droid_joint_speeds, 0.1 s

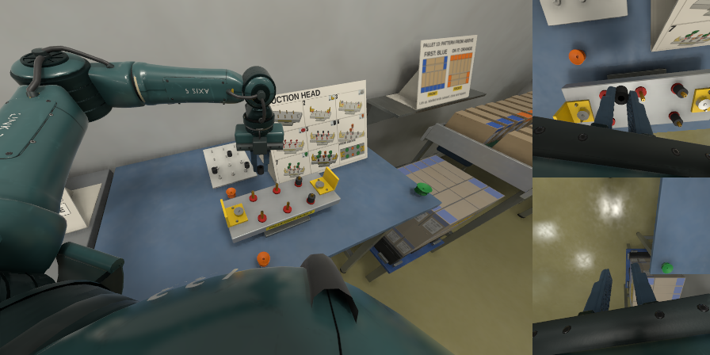R joints 120 73 -92 100 -76 115 -110, 390 -401 1162, 0 0 -100, 64 77 0, 29. L joints 102 35 -100 101 -82 85 83, 456 131 1004, 0 0 -100, 31 -95 0, 18. Torso joints 410. Base. Head 15 46. Camera 107 21 1339, 67 18 -72, 26 -97 0

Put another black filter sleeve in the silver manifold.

[0.01, 0.00, 0.00, 0.01, 0.01, 0.00, 0.02, 0.74, -0.08, -0.36, 0.02, -0.08, -0.04, -0.06, 0.27, 1.00, 0.000, 0.000, 0.000, 0.00, 0.00, 0.00]
